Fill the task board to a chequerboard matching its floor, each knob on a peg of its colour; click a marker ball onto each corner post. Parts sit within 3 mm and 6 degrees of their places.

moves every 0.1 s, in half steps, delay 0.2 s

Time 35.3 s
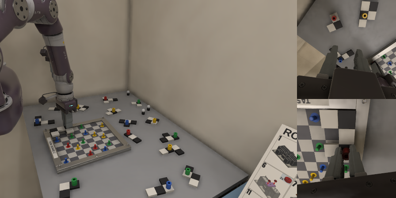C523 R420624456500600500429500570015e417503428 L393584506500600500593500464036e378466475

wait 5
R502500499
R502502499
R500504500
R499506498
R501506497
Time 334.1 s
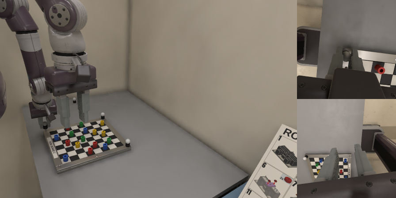C523 R463562359500600500428500431033e418451360 L397621450481593532585500552018e391501433

L498504501
L497504499
L497506499
L497508499
L497506499
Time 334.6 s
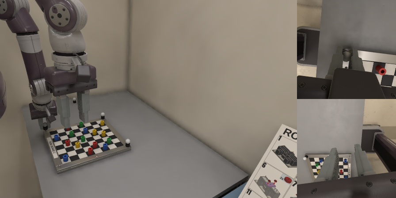C523 R463562359500600500428500431033e418451360 L397622450481593532585500552018e391502433

L498506501
L498508501
hold
L498502501
L497504502
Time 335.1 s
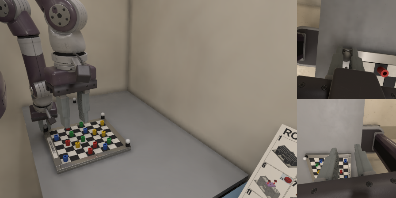C523 R463562359500600500428500431033e418451360 L397625450481593532585500552018e392504433

L497504502
L497506502
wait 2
L497504502
hold
L496502501
L496500501
hold
